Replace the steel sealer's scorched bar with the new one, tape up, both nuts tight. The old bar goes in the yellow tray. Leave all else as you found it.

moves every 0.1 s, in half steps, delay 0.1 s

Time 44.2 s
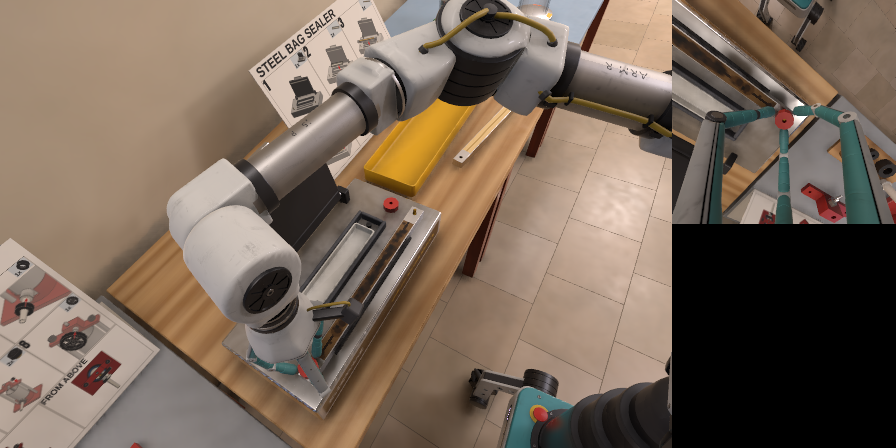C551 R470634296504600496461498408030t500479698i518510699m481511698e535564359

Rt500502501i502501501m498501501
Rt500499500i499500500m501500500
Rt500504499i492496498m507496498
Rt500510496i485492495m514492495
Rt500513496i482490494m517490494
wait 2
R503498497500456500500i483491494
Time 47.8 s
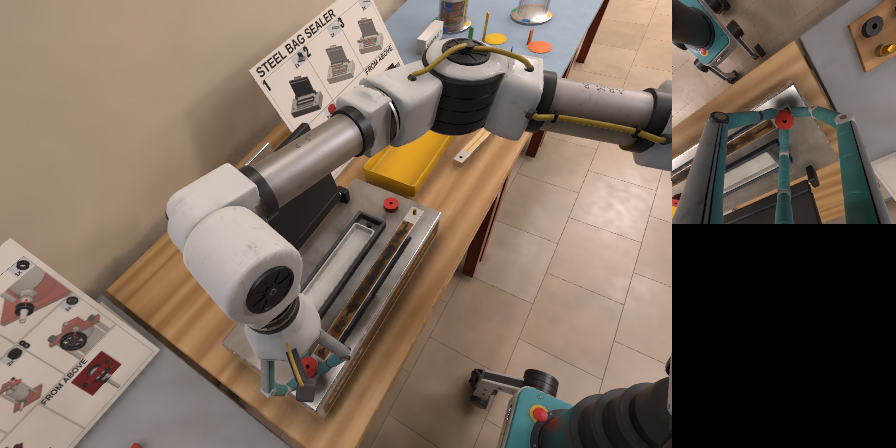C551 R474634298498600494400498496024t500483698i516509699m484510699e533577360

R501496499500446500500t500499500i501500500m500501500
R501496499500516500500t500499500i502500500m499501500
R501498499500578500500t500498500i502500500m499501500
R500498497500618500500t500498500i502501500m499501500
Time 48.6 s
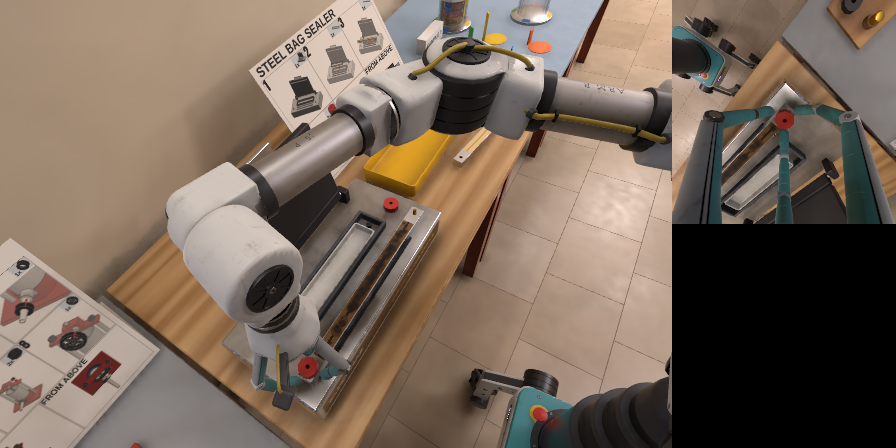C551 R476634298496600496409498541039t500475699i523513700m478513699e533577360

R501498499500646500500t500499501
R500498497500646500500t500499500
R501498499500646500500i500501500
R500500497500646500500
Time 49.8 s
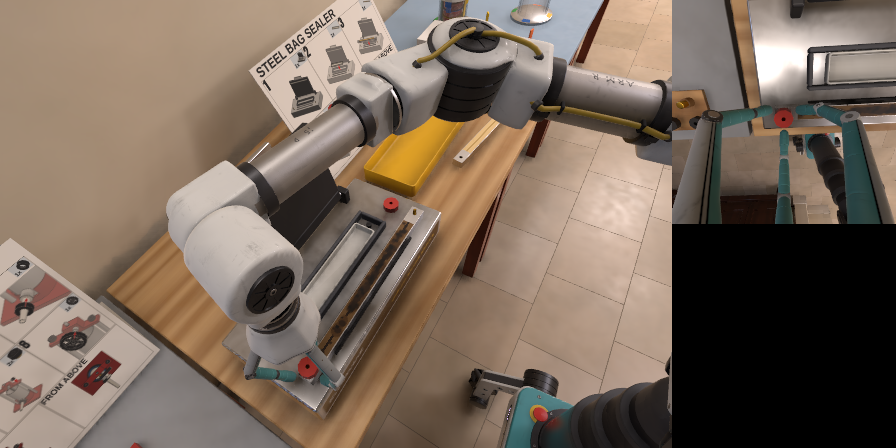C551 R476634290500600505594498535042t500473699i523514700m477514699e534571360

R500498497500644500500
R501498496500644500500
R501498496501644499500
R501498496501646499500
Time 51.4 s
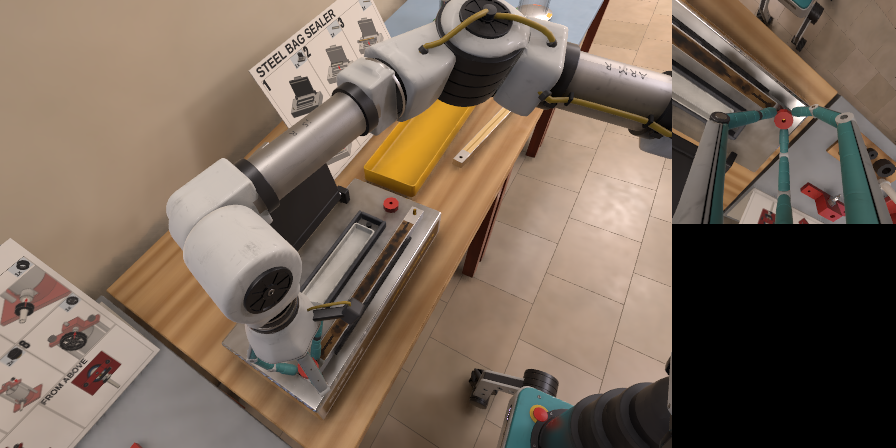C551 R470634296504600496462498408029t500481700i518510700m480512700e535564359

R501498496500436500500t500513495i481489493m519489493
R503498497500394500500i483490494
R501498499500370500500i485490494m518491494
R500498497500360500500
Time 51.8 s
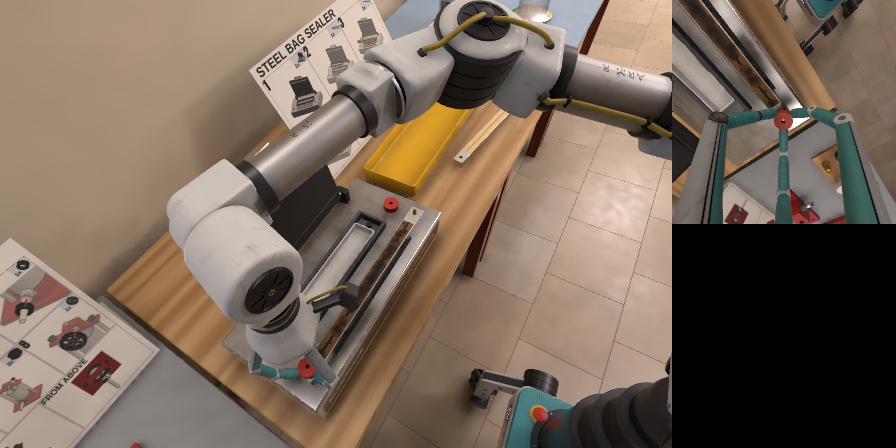C551 R470634294505600497495498400024t500482698i514509699m482510699e535565359

R500498497500356500500
R501498496501354501500
R501498496500354500500t500507498i491493497m512494496
R501498496501354501500t500508498i490493496m513493496
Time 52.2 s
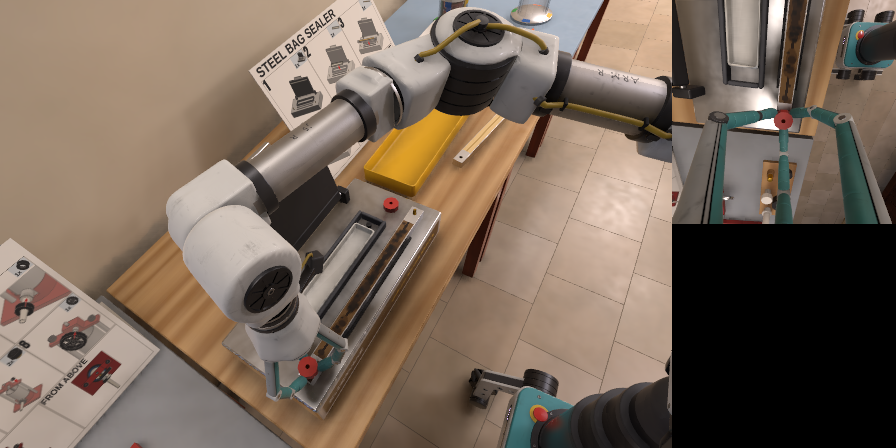C551 R471634291506600502566498425024t500482698i515508699m483509699e535568360

R501498496500356500500t500510497i488492495m514492495
R501498496500356500500t500510497i490493496m512494496
R501498496500354500500t500511497i488492496m514493496
R501498496500354500500t500513497i486491495m515492495
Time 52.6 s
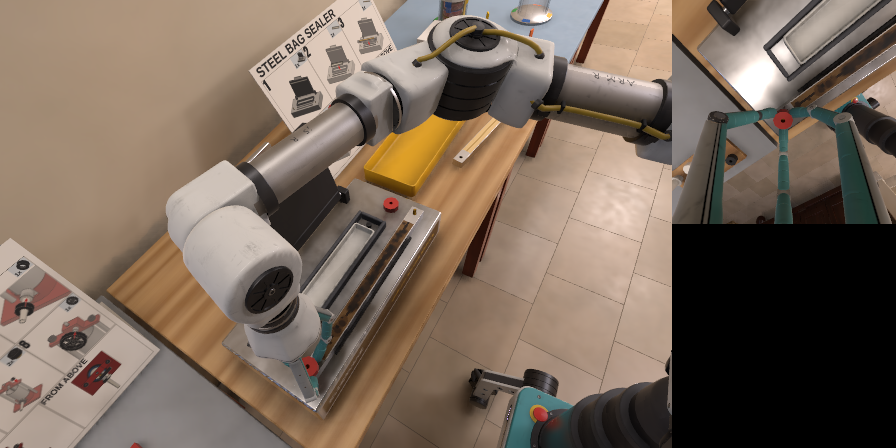C551 R474634290503600505600498494024t500481699i515508699m483509699e534570360

R503498494500354500500t500513496i485491494m516491494
R503498494500354500500
R503498494500354500500m515490494
R504498496500354500500t500512496
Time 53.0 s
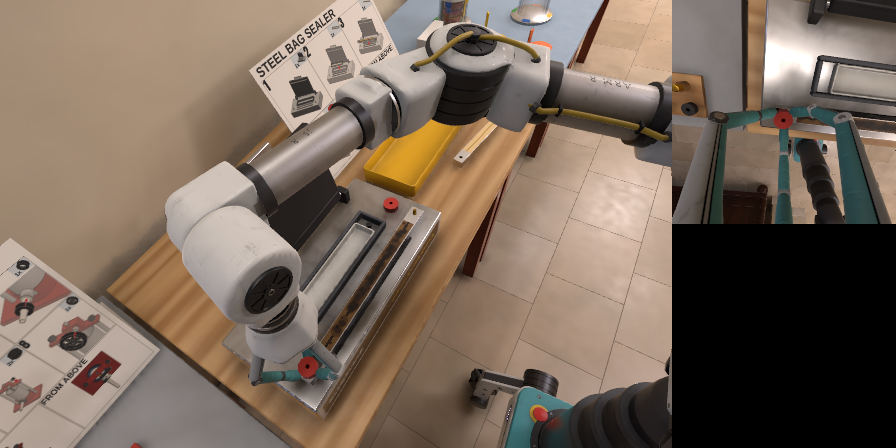C551 R477634291498600505575498566024t500481699i516507699m484509699e534572360

R504498496500354500500
R504498496500356500500
R504498496500356500500
R504498496500356500500
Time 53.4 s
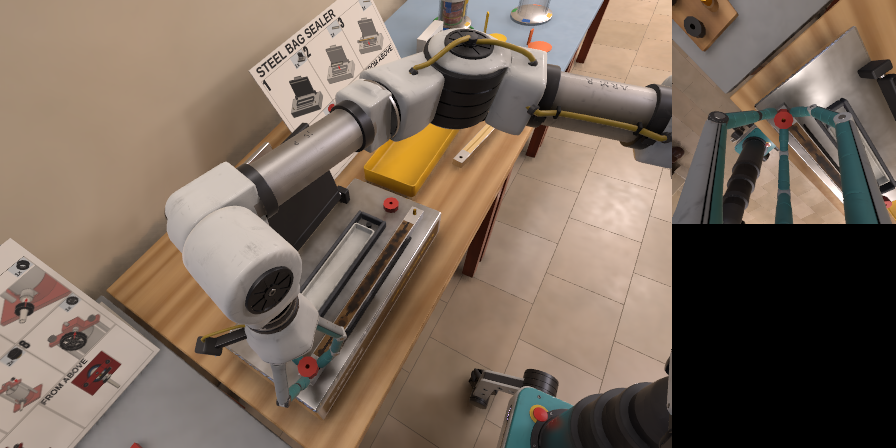C551 R478634294495600503506498600024t500481698i516508699m484509699e534574360

R506498497500354500500
R506498497500354500500
R504498499500354500500t500512497i484490494m514488495
R503498497500354500500
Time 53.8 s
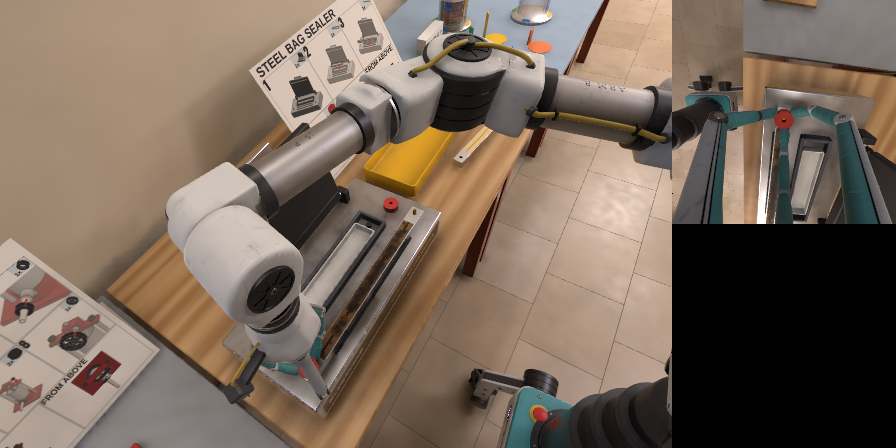C551 R477634297494600498434498575024t500482698i516508699m484510699e534575361

R503498497501354499500
R504500499501354499500
R504500499501354499500i484489494m516489494
R503500500500378500500t500506498i492494497m508494497
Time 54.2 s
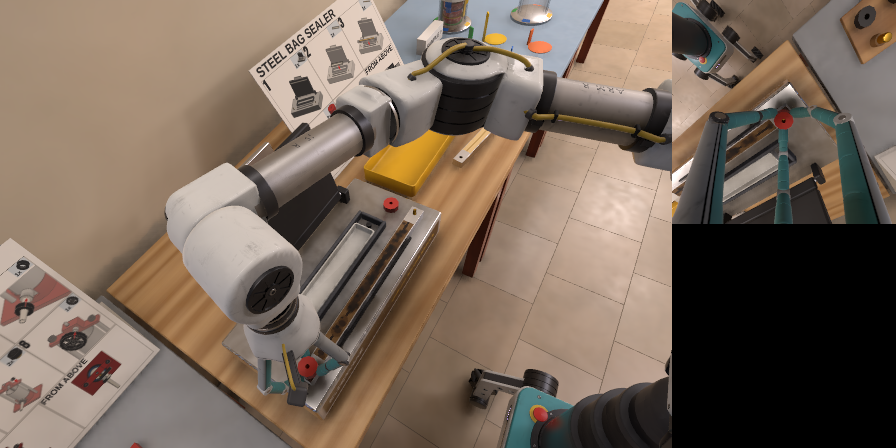C551 R474634298497600495400498506024t500482699i515508699m482509699e533577360

R504500501500418500500t500499500i501500500m501500500
R504500501500482500500m499500500
R503500500500550500500t500498500i502500500m499501500
R503500500500602500500t500498500i502500500m498501500
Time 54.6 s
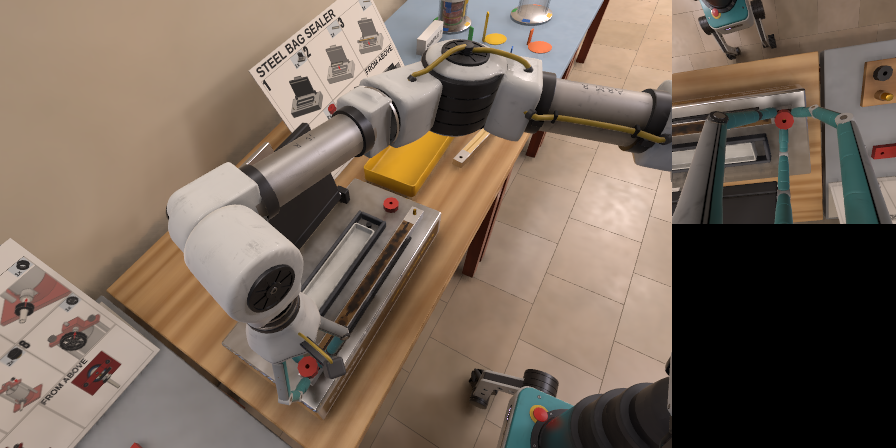C551 R473634298500600494406498466028t500481699i517510699m481510700e533577361

R501500499500630500500t500497500i502501500m498501500
R501498499500640500500t500495500i506504500m496503500
R501498499500644500500t500495501i506505500e500488497
R501498499500646500500t500496501i504503500
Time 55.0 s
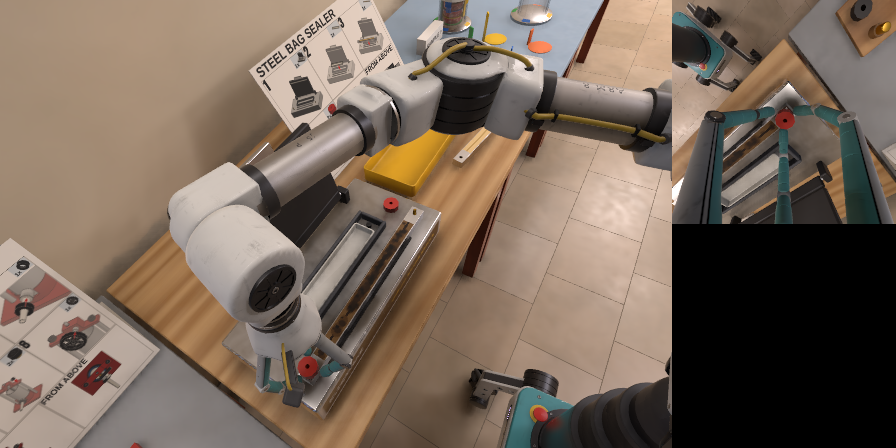C551 R476634298496600495405498532037t500476699i522512699m478512700e533577361

R501498499500646500500
R500498497500646500500t500499500i499500500
R500498497500644500500
R501498496500644500500
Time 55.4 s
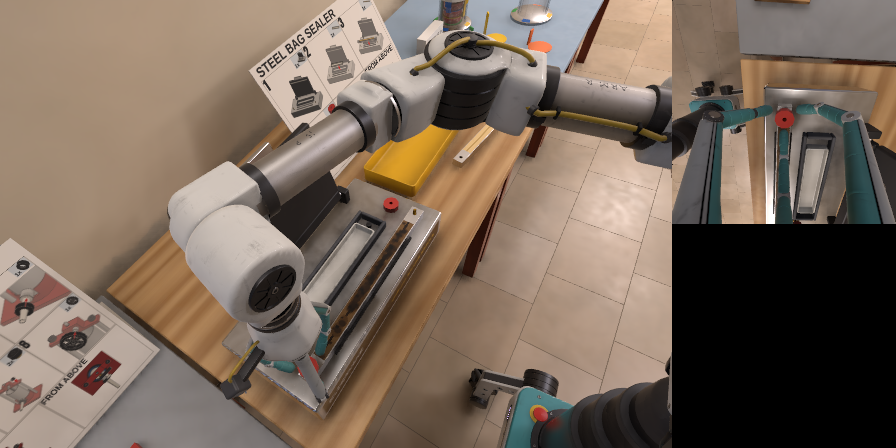C551 R478634296494600499456498590042t500473700i524514699m477513700e534575361

R501498496500644500500
R503498497500646500500
R501498499500646500500
R501498499500646500500
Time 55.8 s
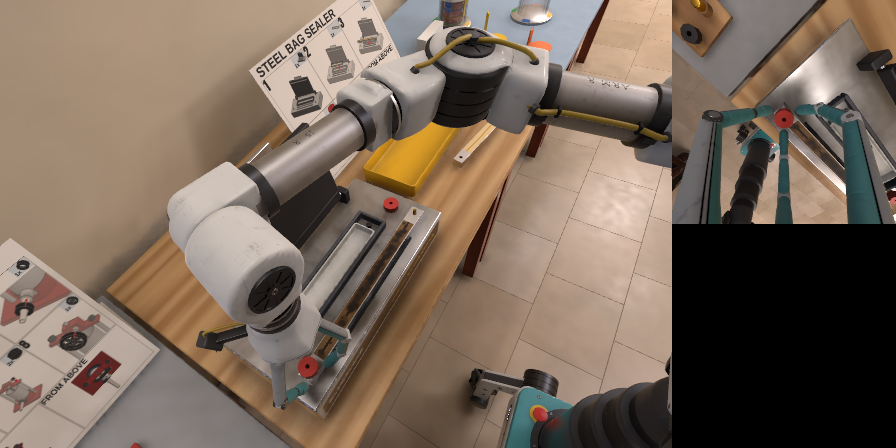C551 R479634292496600504532498595042t500473700i524514699m477513700e534574360

R500498497500646500500
R500498497500646500500
R500498497500646500500
R503498497500644500500
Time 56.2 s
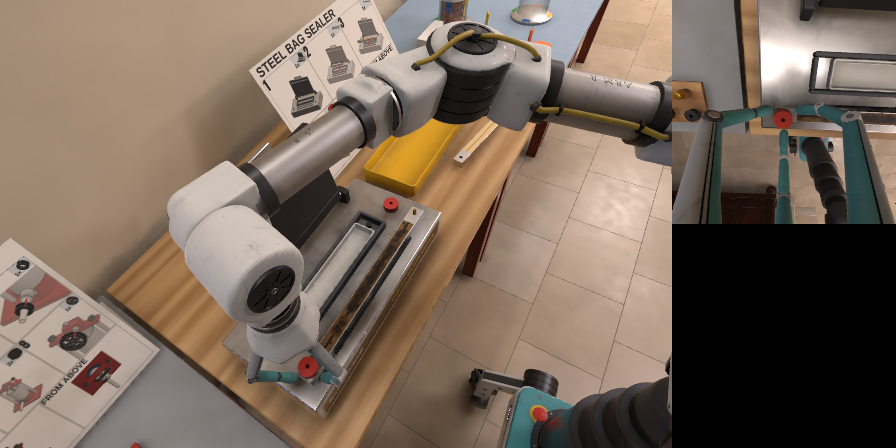C551 R476634290499600505590498543042t500473700i524514699m477513700e534572360

R501500499501644499500e503486497
R501500499501644499500
R500498497500646500500
R500498497500646500500
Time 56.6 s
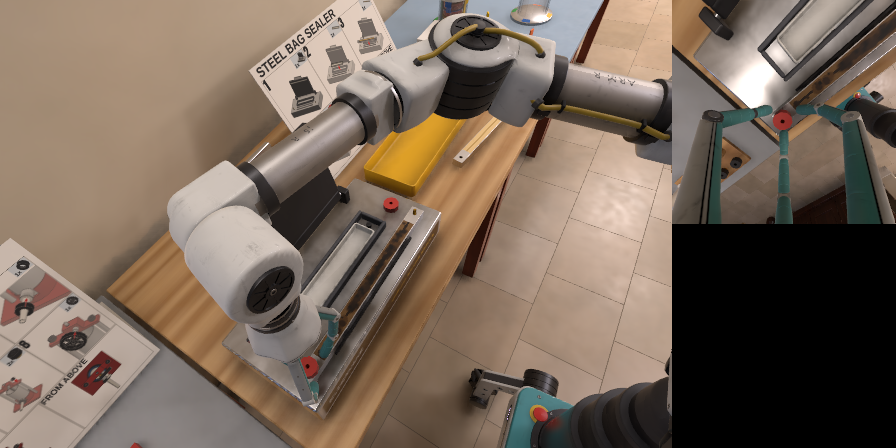C551 R473634290504600504595498467042t500473700i524514699m477513700e534570360

R501498499500646500500
R501498499500646500500
R500498497500646500500
R501498496500644500500t500506500i495497500m505497500
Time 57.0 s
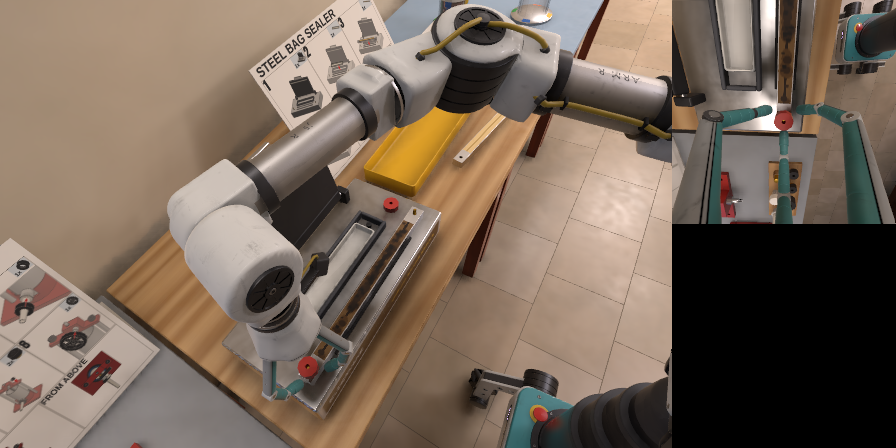C551 R471634293506600500543498410042t500473700i524514699m477513700e535568360

R501498496500644500500t500511500i491494500m509495500
R500498497500622500500t500504499i495497499m506497499
R500498497500580500500t500501500i499499500m501500500
Rt500503500i497499500m503497499
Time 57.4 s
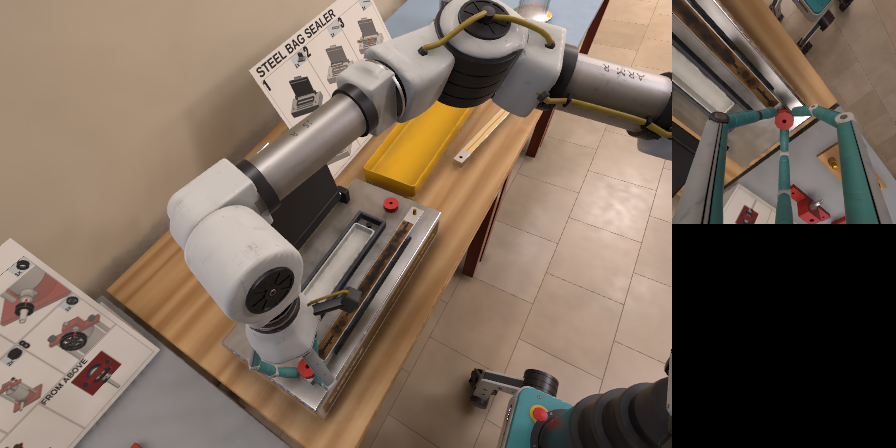C551 R470634295504600496472498404028t500480699i518510699m482511700e535565359

Rt500509498i490495497m510493497
Rt500514496i484491494m517490494
Rt500515495i482490493m518489493
R501498499500494500500t500509497i488493496m512492496
R503498497500458500500
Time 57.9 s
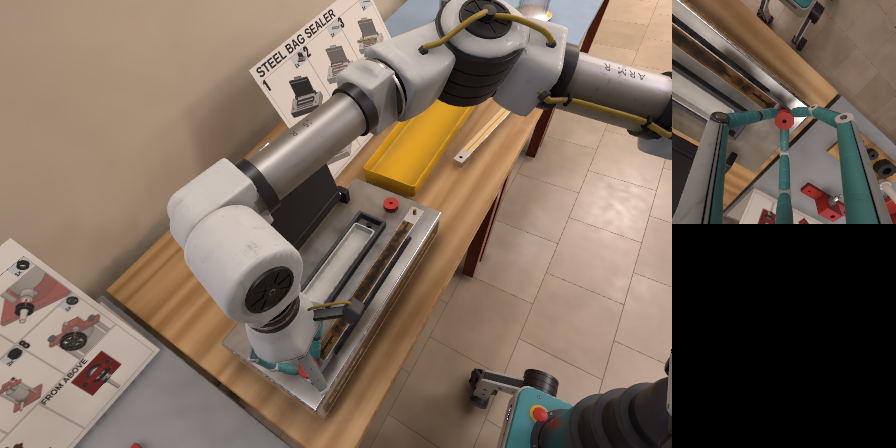C551 R470634296504600496462498408024t500482699i516509699m484510699e535565359

R503498497500414500500
R503498497500378500500
R501498499500362500500i489491496m514494495
R501498496500358500500
